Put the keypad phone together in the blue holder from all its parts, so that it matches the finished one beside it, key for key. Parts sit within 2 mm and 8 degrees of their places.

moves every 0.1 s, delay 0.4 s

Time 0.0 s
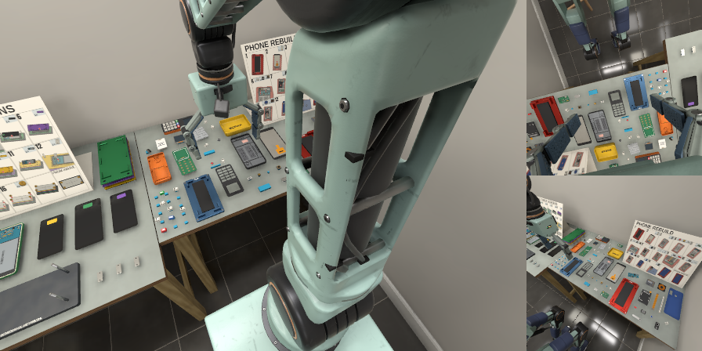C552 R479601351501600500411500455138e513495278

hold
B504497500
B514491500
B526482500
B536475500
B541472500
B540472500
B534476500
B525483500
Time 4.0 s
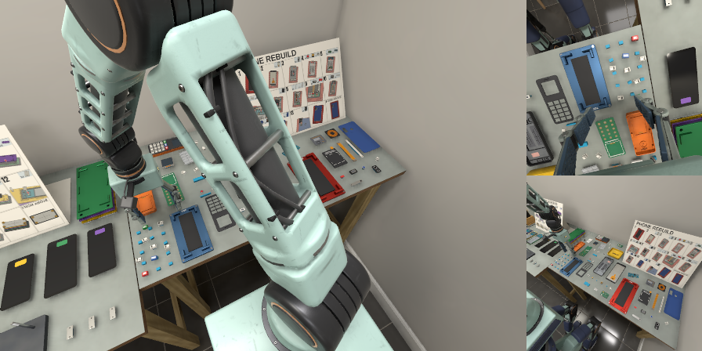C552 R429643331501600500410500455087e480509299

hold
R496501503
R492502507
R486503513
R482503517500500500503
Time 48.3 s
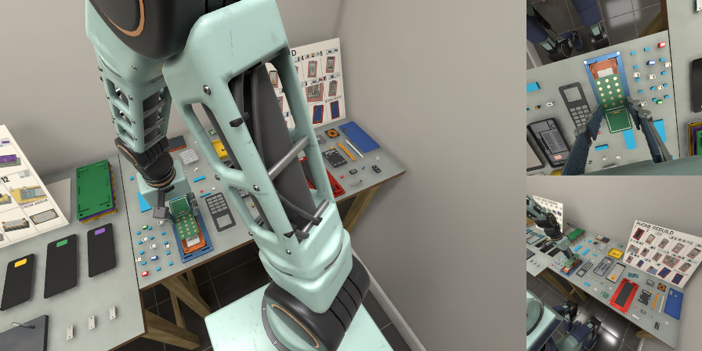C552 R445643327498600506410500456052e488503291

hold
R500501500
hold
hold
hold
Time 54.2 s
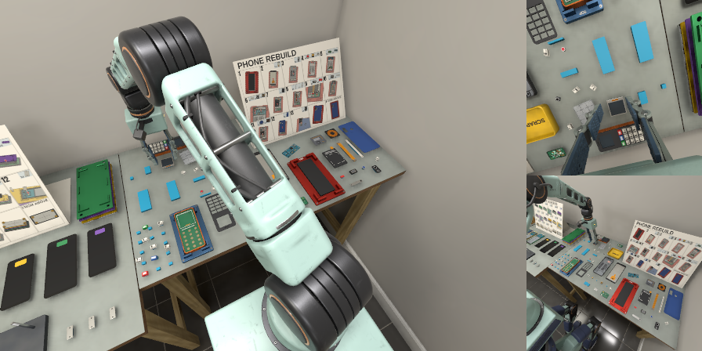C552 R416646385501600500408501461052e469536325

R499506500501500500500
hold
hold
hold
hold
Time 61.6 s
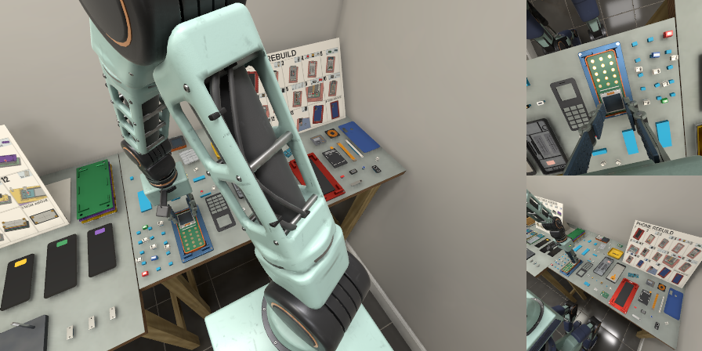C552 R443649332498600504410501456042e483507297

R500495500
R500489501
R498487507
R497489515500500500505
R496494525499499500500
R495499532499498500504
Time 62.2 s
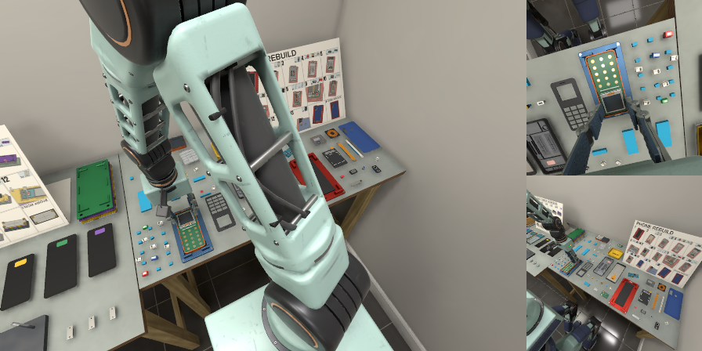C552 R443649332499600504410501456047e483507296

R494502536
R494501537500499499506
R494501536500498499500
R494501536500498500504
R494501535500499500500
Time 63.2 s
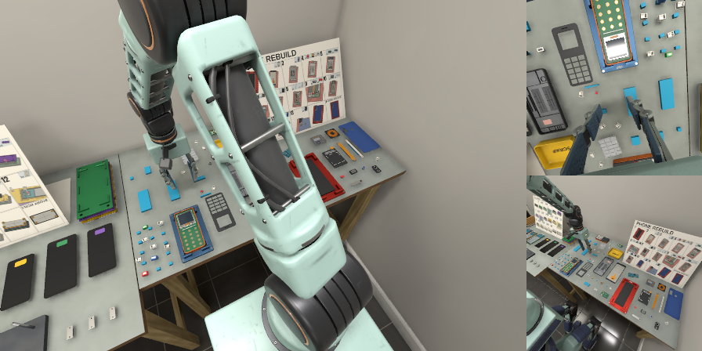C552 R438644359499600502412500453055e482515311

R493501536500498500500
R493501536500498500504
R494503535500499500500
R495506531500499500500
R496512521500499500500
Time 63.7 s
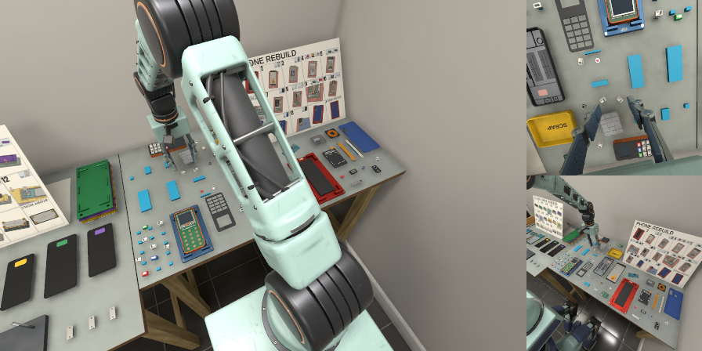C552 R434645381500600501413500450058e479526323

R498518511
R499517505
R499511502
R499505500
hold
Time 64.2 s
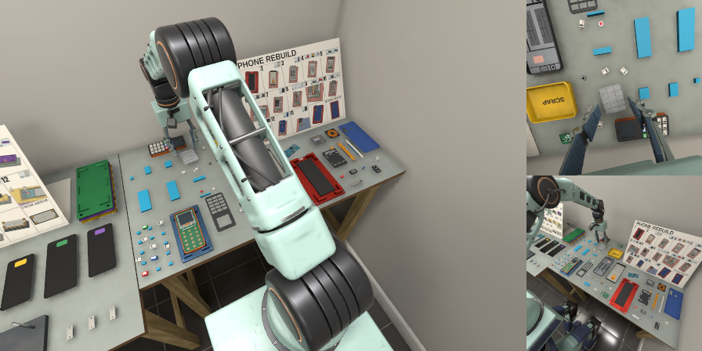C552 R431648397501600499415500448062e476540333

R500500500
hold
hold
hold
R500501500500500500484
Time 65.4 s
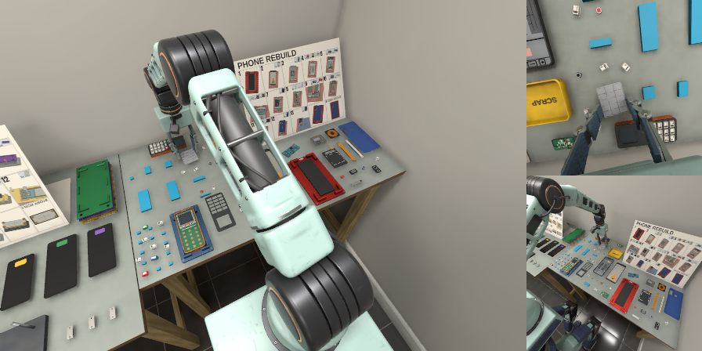C552 R431654399501600500415500448052e475544334

R500495500
R500488499
R500480498
R501476495
R504482485
R507491473500501500500
R508497467501502500500
R508498465
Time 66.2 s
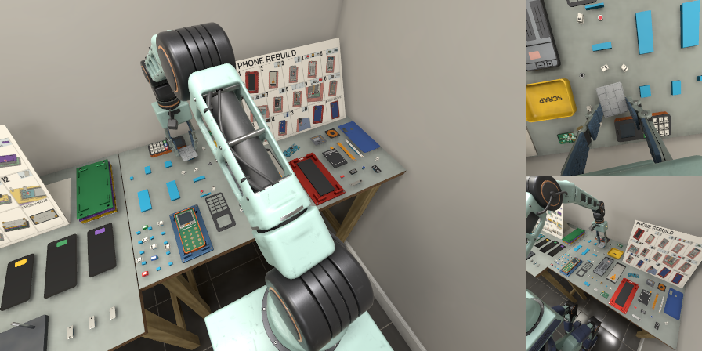C552 R431649398500600500415500448052e476541333

R508500464500501500500
R508500464500501501500
R508500465501501501500
R508499464501502500500
R508499465
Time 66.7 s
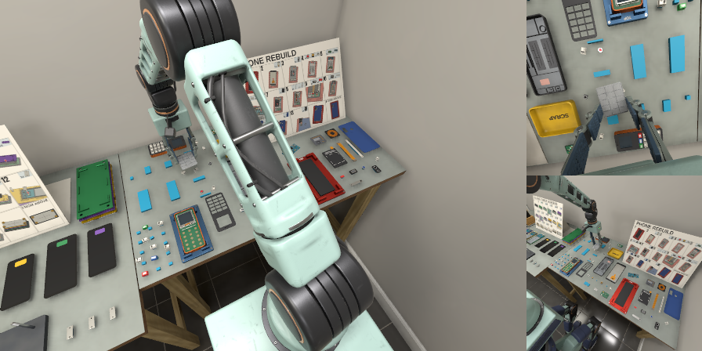C552 R434644385500600501414501449052e479527324

R508500465500501500500
R508500464500501500500
R508499464500502500500
R508499465500502500500
R508500464500501501500
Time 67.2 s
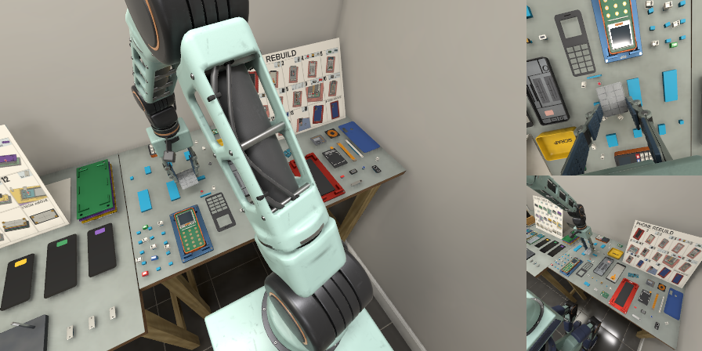C552 R439644363499600504412501452052e482516312

R508500464501501501500
R508499465
R508499465500501500500
R508499465500502500500
R508499465501502500500
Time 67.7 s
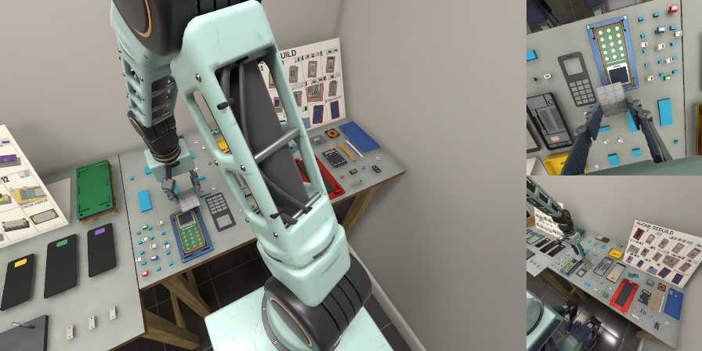C552 R444644344497600505411500454052e486508301

R508501466
R506505474500501500500
R504510483
R502512492
R500510498
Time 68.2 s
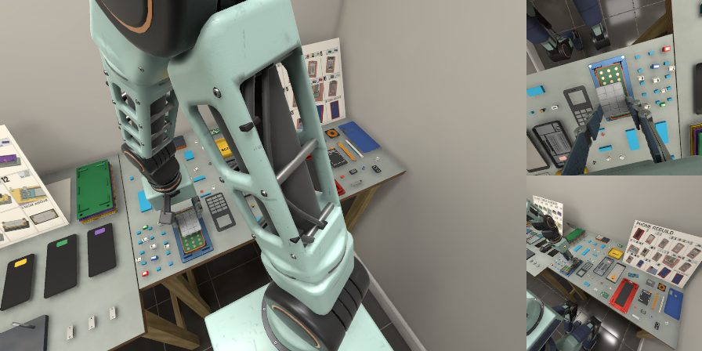C552 R448643326497600507410501456052e490502289

R500505500
hold
hold
hold
R500501500
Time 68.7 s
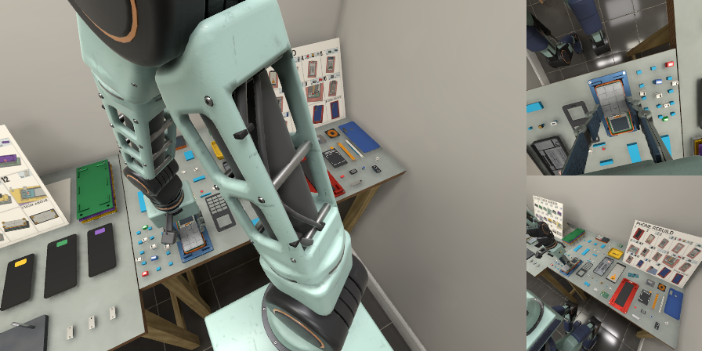C552 R450648318497600507410501457052e488502287

hold
R500501499
R501501499
R501502499
R500502500
R500502500
R500502500
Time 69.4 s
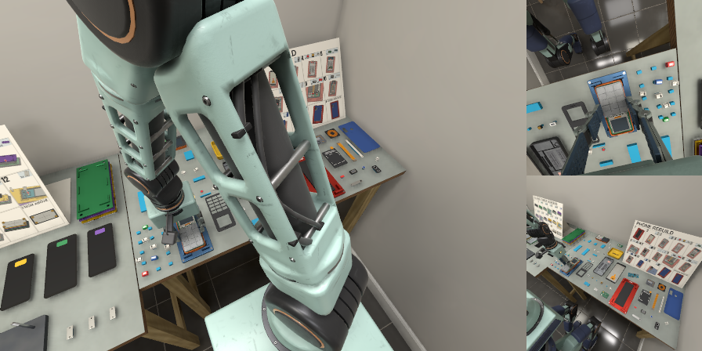C552 R449648318497600507410500457052e487502287

R500502500
R500500500
hold
hold
hold
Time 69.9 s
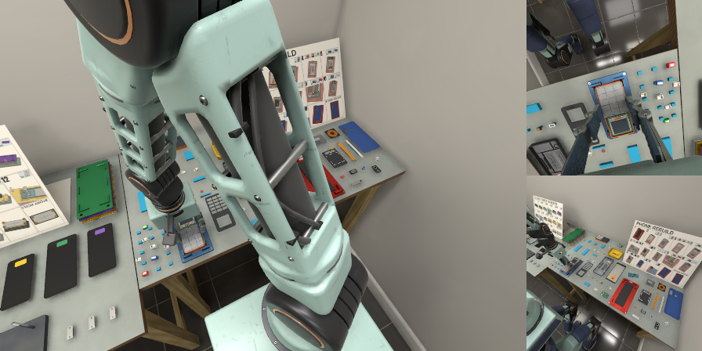C552 R450649318497600507410500457052e487503288

hold
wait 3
R500500501
R500501501
hold
R500501500
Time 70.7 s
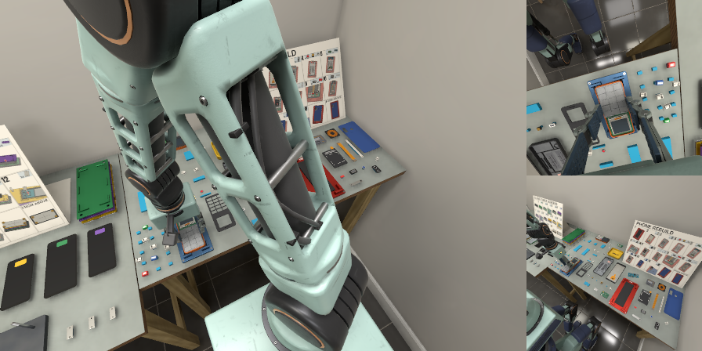C552 R450649318497600507410500457052e487503288

R500500500
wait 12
R500500500500500500514
R500500500500500500506
hold
hold
hold
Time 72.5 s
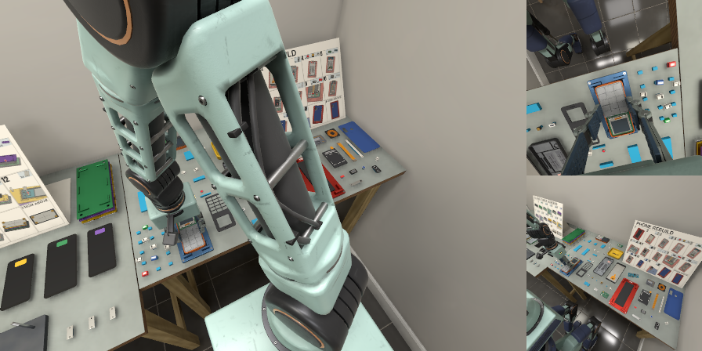C552 R450649318497600507410500457052e487503288

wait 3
R500496500
R500492499500499500503
R497490498500497500503
R494491497500493500494
R490495496500488499500
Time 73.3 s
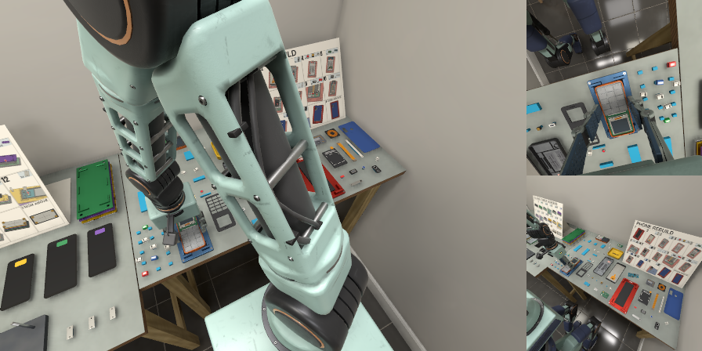C552 R450649318497600507410500457058e487503288

R487499495500485499494
R485501493499483499500
R486501493499482499496
R486501493500483499500
R486501493500483499496
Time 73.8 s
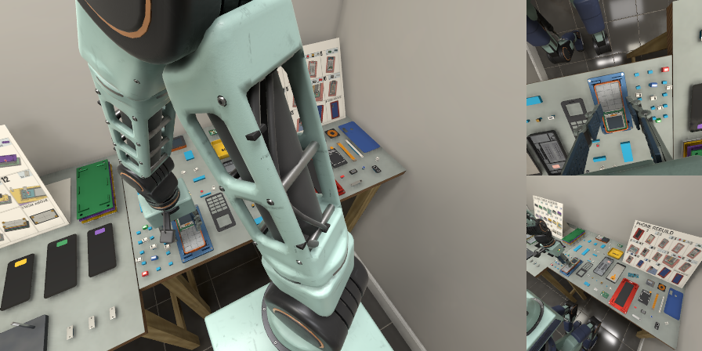C552 R447645317497600507415501448052e489501286

R486501493499482499500
R486501494499482499497
R486501494500483500500
R486501493500483500496
R486500493499483499500
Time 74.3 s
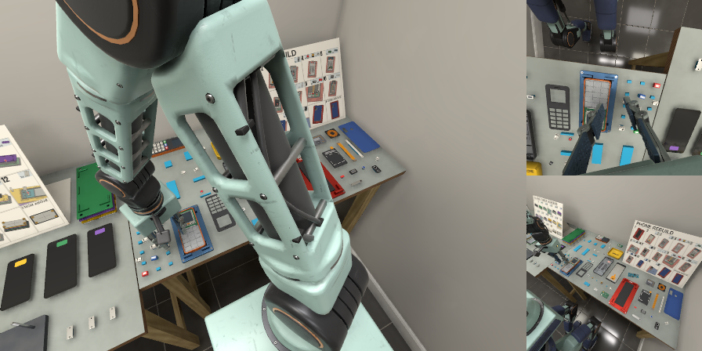C552 R440645313497600506436502424041e486503288

R486501494499483499497
R486501494500482499500
R486501493500483499496
R487501493499483499500
R487501493499483499496
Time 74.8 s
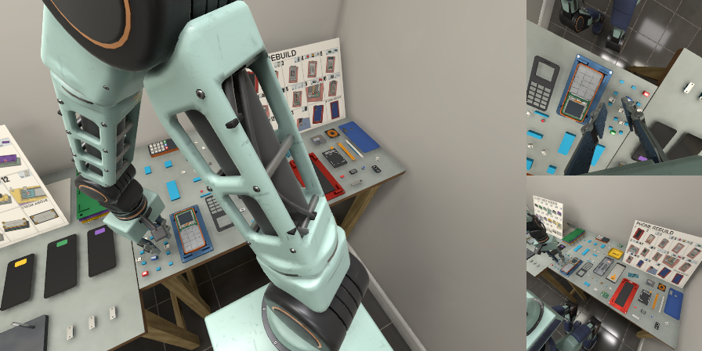C552 R433646310497600504461502408034e483505291

R486501494500483499500
R486502493500482499497
R486501494499482499500
R486501494499483499496
R487502494500483500500
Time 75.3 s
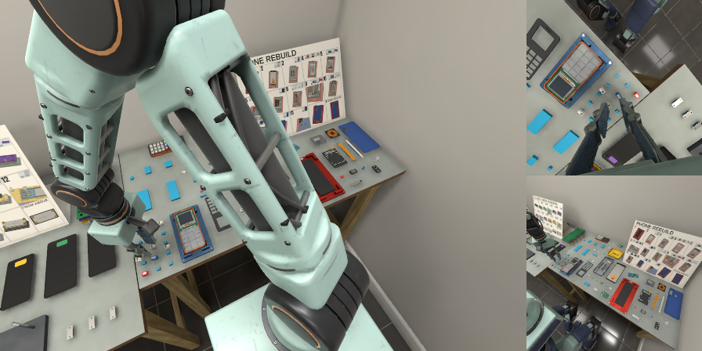C552 R425646306499600502496502400023e479508293

R489505494500484500500
R493510496500490500500
R495514498
R498512499500500500500
R499508500
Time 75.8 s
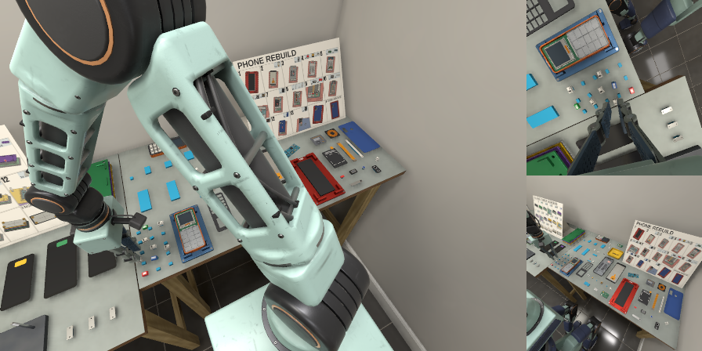C552 R417647303500600501529501404016e475511296

R500504500
hold
hold
hold
R500501500
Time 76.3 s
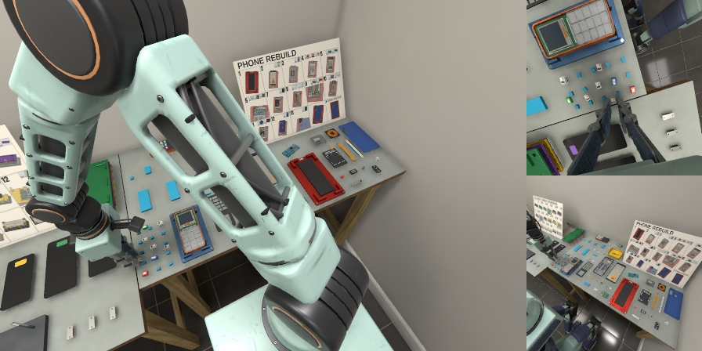C552 R415653302500600501538501407016e470515298

hold
R500502500
R500502501
R500503501
R500503500
R500503499
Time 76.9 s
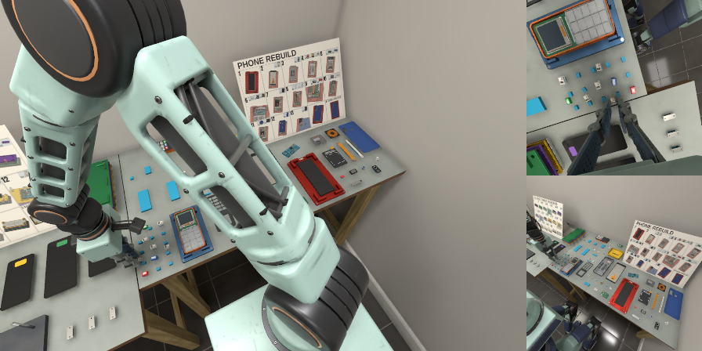C552 R415653301500600501537501407016e470515298

R500502500
hold
hold
hold
R500500500499500500491
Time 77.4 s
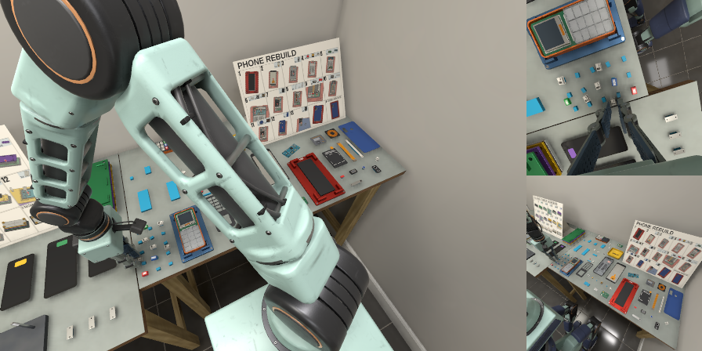C552 R415655302500600501537501407016e469516298

hold
R500500500500500500500
hold
hold
hold
hold
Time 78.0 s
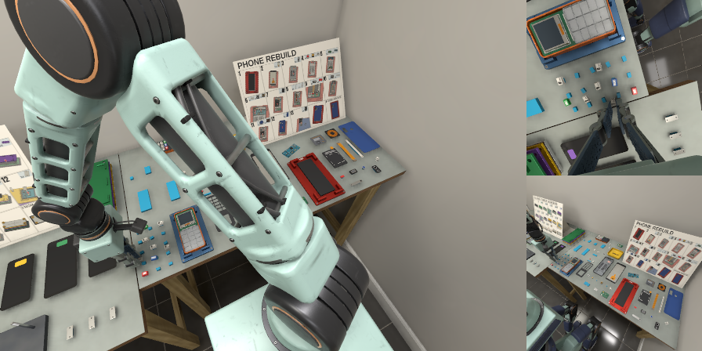C552 R415655302500600500537500407012e469516299

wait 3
R500497500
R500491500
R500483500
R502479501
R509482503500499500500
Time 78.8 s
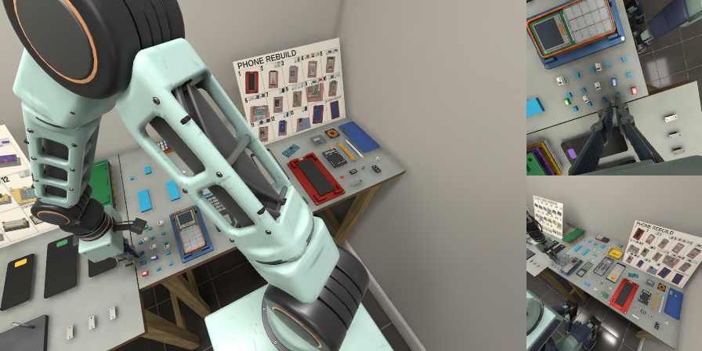C552 R415655302500600501537501407008e469516299

R517489505
R523494506500499500500
R526498507
R528499508500499499500
R529500508500498499500
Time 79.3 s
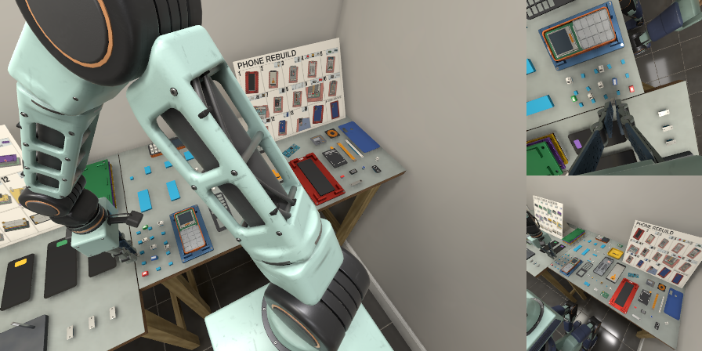C552 R417647302500600501538501408008e475511297

R529500507
R528500507500498500500
R528500508
R527501508500499499500
R522503506500499499500
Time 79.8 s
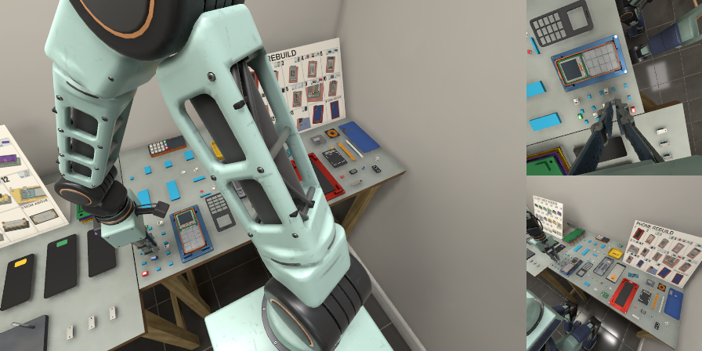C552 R431645306500600501540501408008e484506296

R515506504
R508508502
R503508501
hold
hold
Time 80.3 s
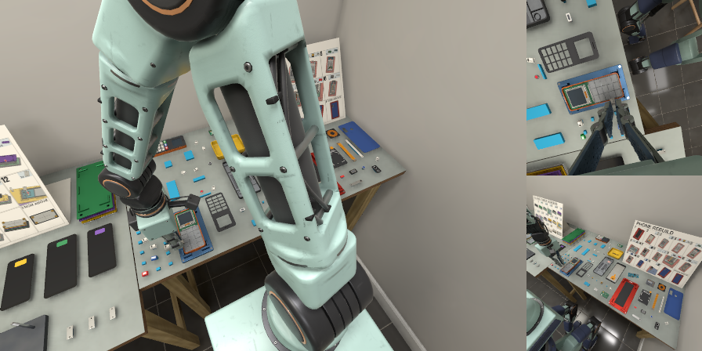C552 R444645310500600501542501409008e492503296

hold
R499500500
R499501500
hold
R499501499
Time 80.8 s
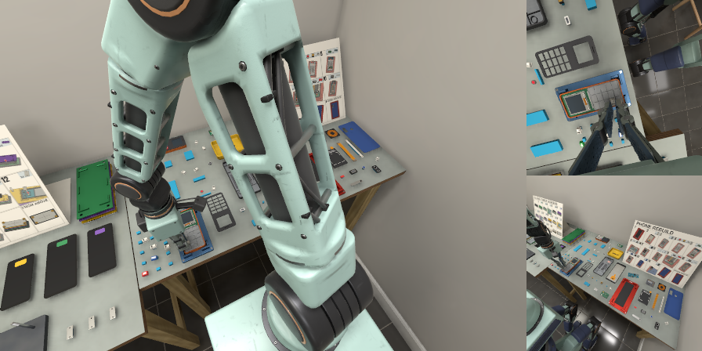C552 R447648311501600501543501410008e491504297

R499502499
hold
R500500500
hold
hold
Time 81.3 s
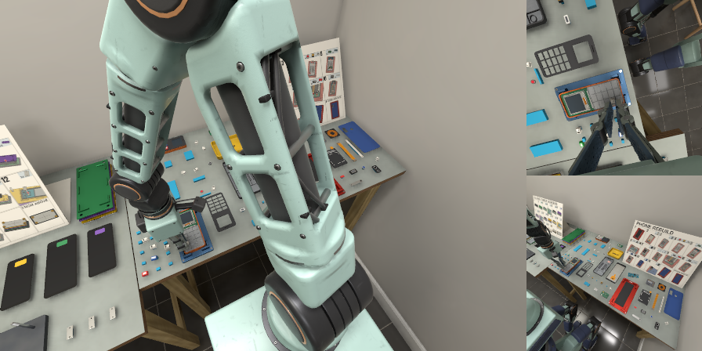C552 R447649310501600501543501409008e491504297

hold
hold
hold
hold
hold
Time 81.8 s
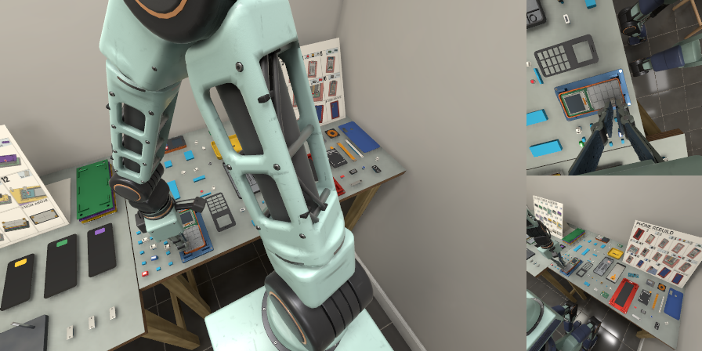C552 R447649310501600501543501410008e491504297

hold
R501501500
hold
R500501500
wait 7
R500501500500499500507
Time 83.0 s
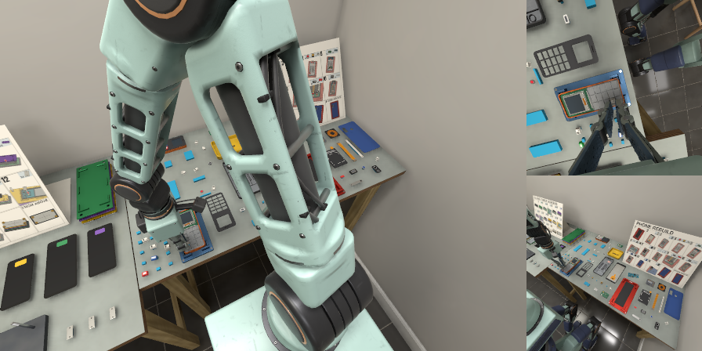C552 R447649310501600501543501410008e490505297

R500502500
hold
hold
hold
hold
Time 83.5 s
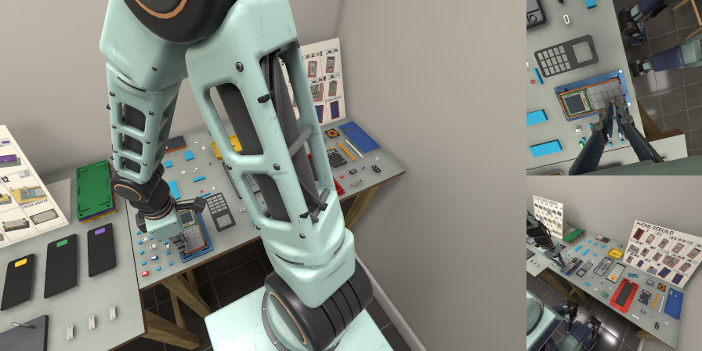C552 R447649310501600501543501410008e491504297

R500494500
R499490500500501500500
R497491502500506500500
R495495505500511500504
R494498506500514500500
R493500506500516500500
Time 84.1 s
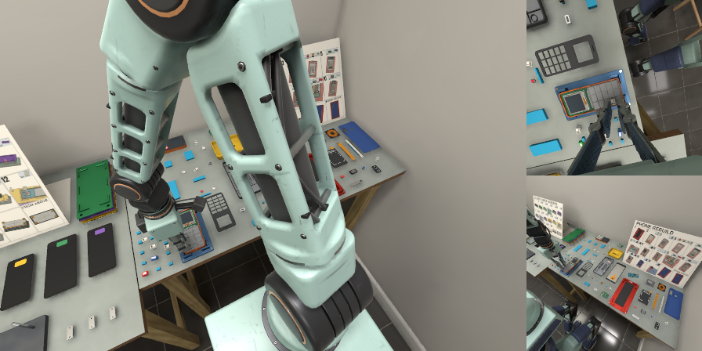C552 R447648310501600501543501410014e491504297

R492500507500517500497
R492501508500517500500
R492501507500516501500
R492501507500516501500
R492500507500517500500
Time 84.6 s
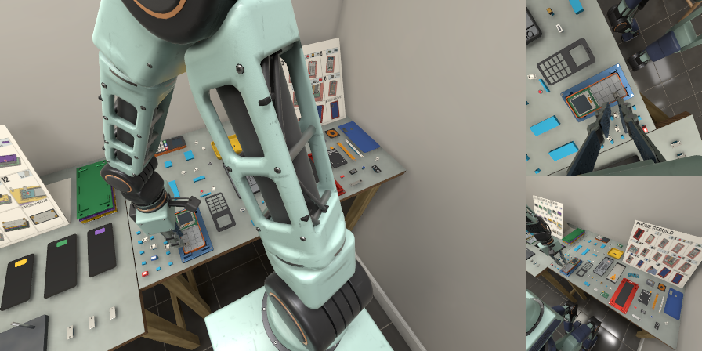C552 R444646313501600501521501402018e491504296

R492500507500517500500
R492500507500516500505
R492501507500516500500
R493501507500516500500
R492501507500517500503
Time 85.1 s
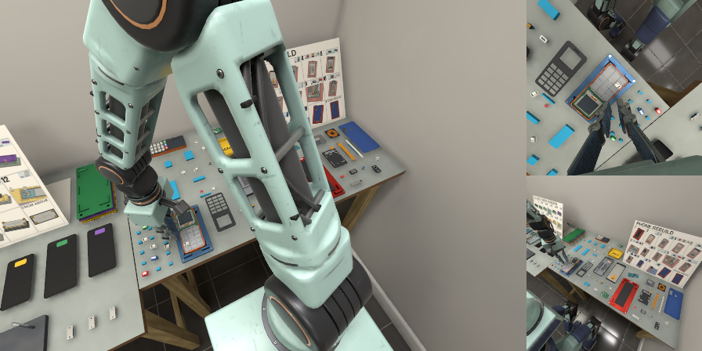C552 R439646317501600500490500401015e487505297

R492500507500517500500
R492500507500516500500
R493501507500516500500
R492501507501517501500
R493500507501517500500
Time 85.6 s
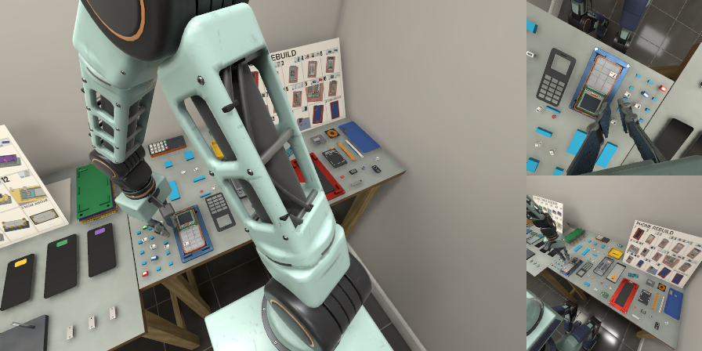C552 R435647321501600500459500409018e484507298

R492500507500516500504
R492501507500516500500
R492501507500516500500
R493500507500516500500
R492500507500516501500
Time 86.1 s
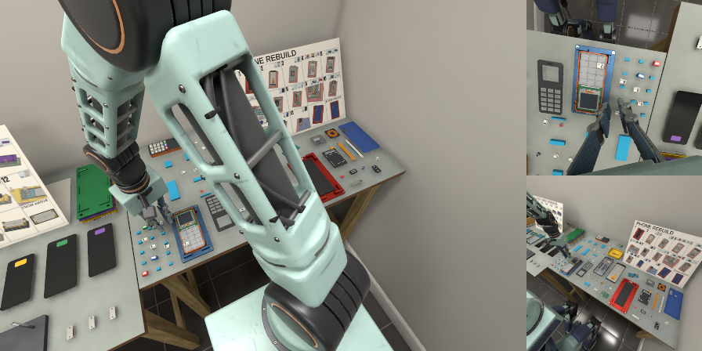C552 R431647325501600500433501426018e480509298

R493501506500517500500
R493503506500516500500
R495509505500511500503
R496514504501506501500
R499514502501503500496
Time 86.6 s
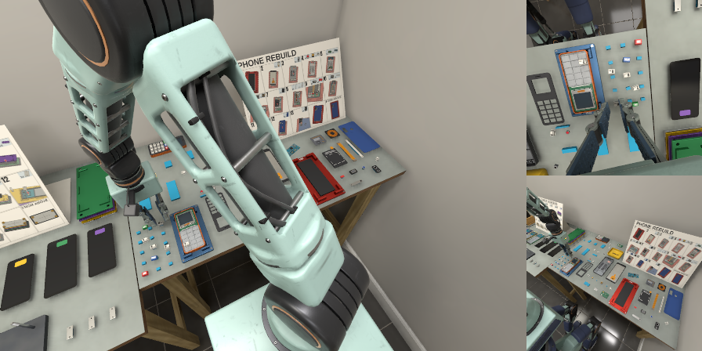C552 R427647328501600499415500447022e476511298

R500510500500501500500
R500506500
hold
hold
hold
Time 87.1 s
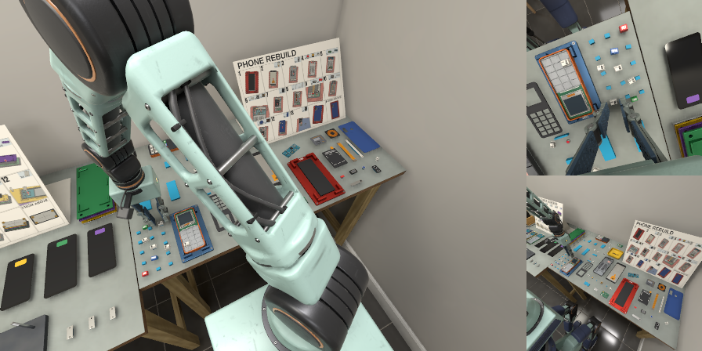C552 R424652330501600500407500463025e471515299

hold
hold
R500499500
R499499500500500500490
hold
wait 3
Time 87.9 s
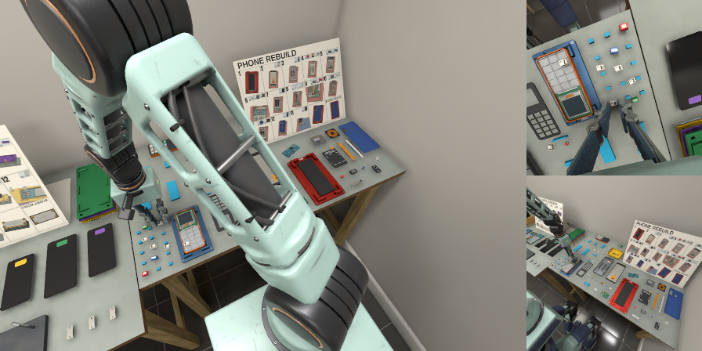C552 R424653330500600499407500463020e471515300

R500500500500500500496
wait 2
R501494500
R501489499
R503483498
R507481496
R516486492500499500500
R525495487500498500500
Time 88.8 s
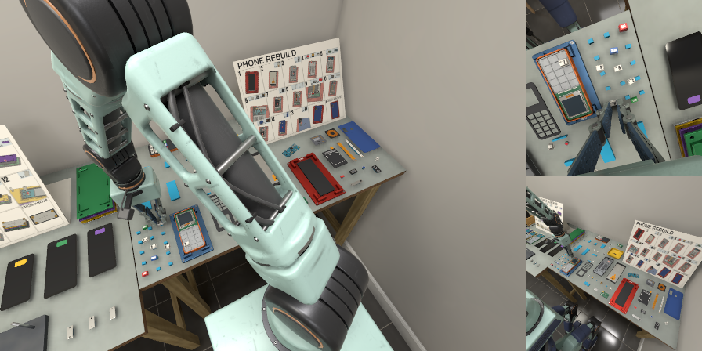C552 R424652330500600500407500463013e471515299

R530500484500498500500
R531500484500498499500
R531499485499498499500
R531500485499498499500
R531500484500498500500
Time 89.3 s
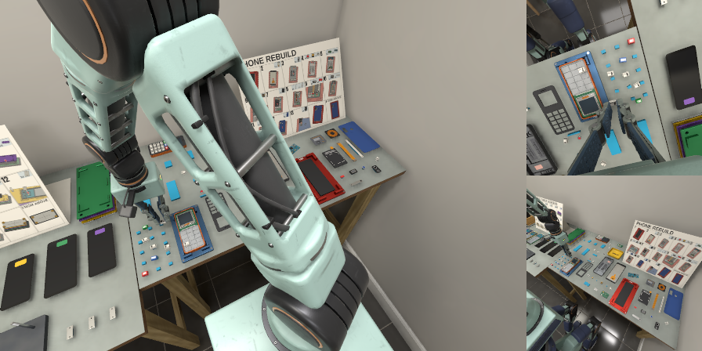C552 R431645327500600500408500462013e479509295

R530500484500498500500
R526502486500498499500
R520504490
R511507495
R504508498
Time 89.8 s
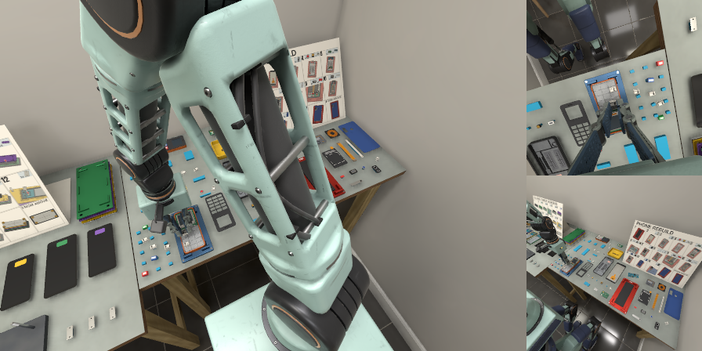C552 R448645318500600500409500458013e489503290

hold
hold
R500500500
hold
hold
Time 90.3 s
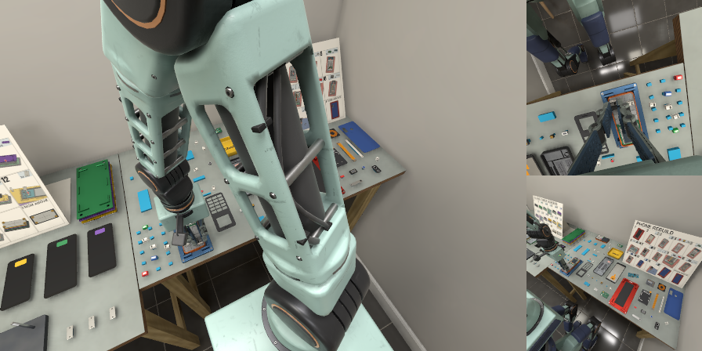C552 R457648313500600500410500457013e491501288

hold
R499501500
hold
R499502500
R500502500
R500502500
hold
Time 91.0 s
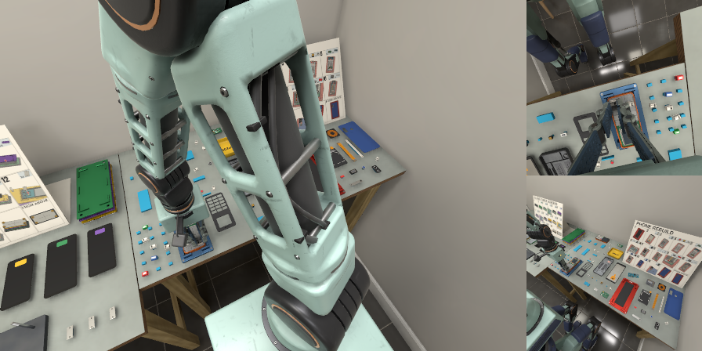C552 R457649313501600500410501457013e491502288

hold
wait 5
R500501500500500500514
R500501500500500500504
R500500500
hold
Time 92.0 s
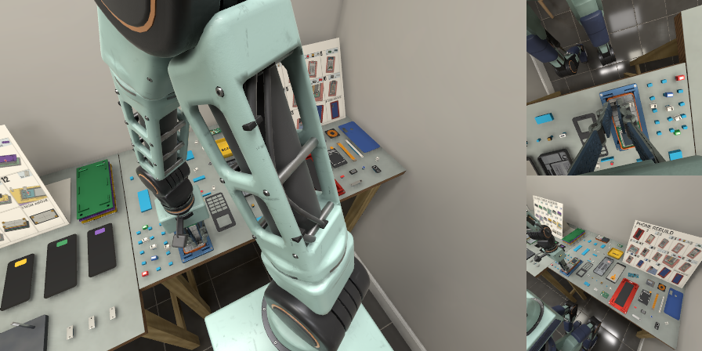C552 R457649313501600500410501457013e490502289

hold
hold
hold
hold
R500495500
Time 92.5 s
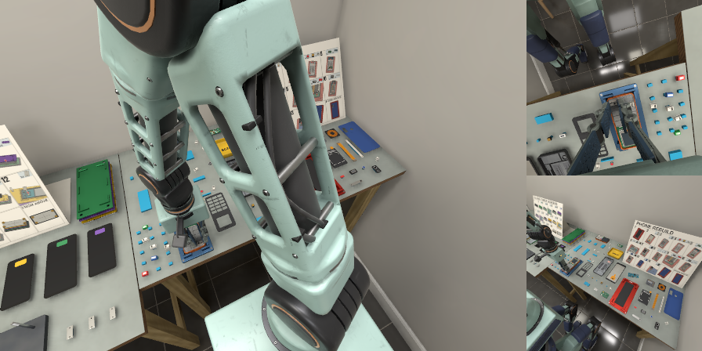C552 R457649313501600500410500457018e490502289

R498490500500500500504
R488491500
R477495499500499500500
R468499498
R463501498500499500500
R462502499500499500500
R462501499
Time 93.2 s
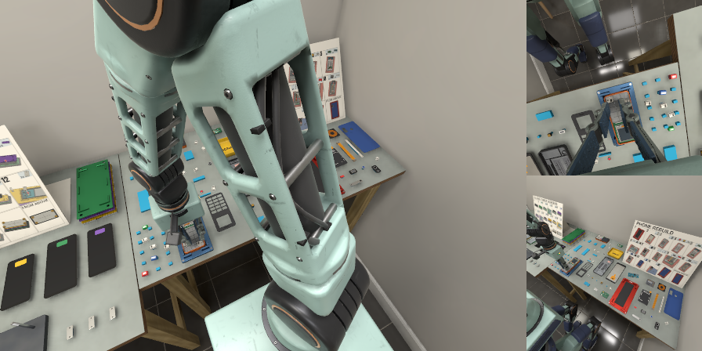C552 R453646313500600500410500457021e491501287

R463501499500498501500
R465503499
R474510500
R486515500
R494514500
